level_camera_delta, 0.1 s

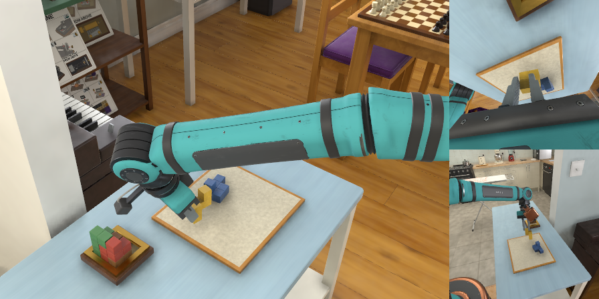R -58 729 703, 32 90 28, -66 0 75, 20. Camera 808, 2 63 78, 100 -2 0

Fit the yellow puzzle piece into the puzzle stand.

R499488499498493502490
